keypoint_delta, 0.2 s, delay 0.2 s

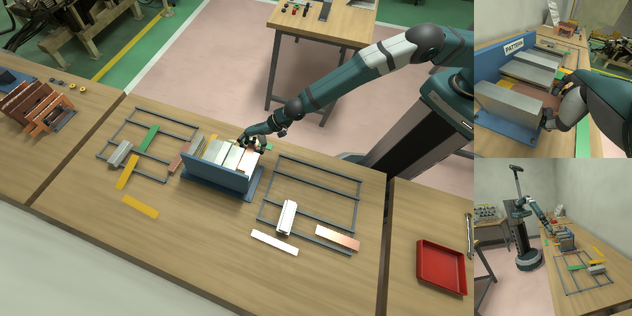R 46 757 465, -18 87 -45, -90 4 43, 18, tips 18 23 107, 20 68 108, 7 45 63. Base. Camera 842, -1 87 50, 100 1 0

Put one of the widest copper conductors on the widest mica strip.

R498500502489502508516501495t502517493i501482490m500500500 B500500500
